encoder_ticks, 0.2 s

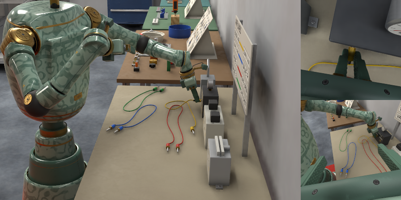R joints 59 36 -18 106 -100 111 -80, 428 -128 390, -14 90 -40, 97 21 13, 110. L joints 52 47 -52 87 73 -95 83, 567 363 54, 32 15 -94, 39 -92 -1, 14. Torso joints 341. Base. Camera 1245 -1532 851, -41 83 -37, 90 44 0
2718,2455,1842,3250,914,3306,1139,110,2645,2583,1458,3043,2880,965,2992,14,341,0,0,2048

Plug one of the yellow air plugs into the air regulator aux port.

2720,2454,1839,3245,913,3307,1136,110,2651,2573,1462,3016,2864,985,2969,0,341,0,0,2048
